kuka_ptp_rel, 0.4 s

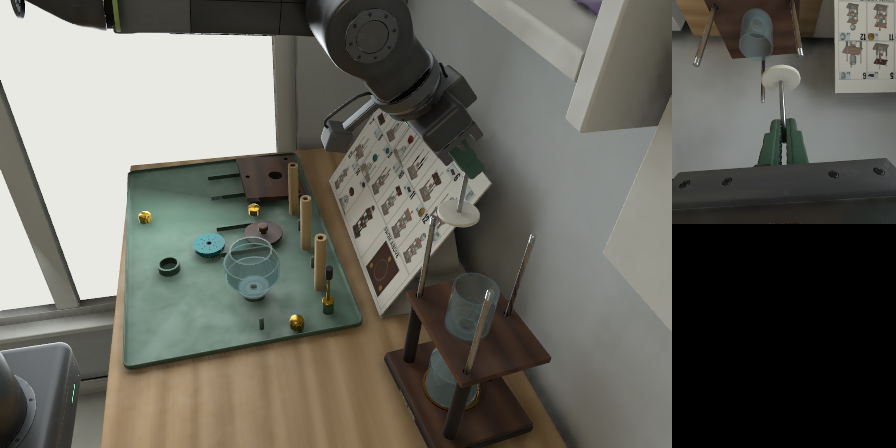R joints -5 24 71 2 45 -3, 692 -10 396, 64 7 -77, -11 99 0, 5. Torso joints 511. Base. Camera 416 -498 734, 19 76 -62, 97 -22 3

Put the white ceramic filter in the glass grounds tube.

PTP_REL {A1 3.76, A2 5.26, A3 2.81, A4 4.15, A5 -7.74, A6 -5.95}
GRIP(0.0)
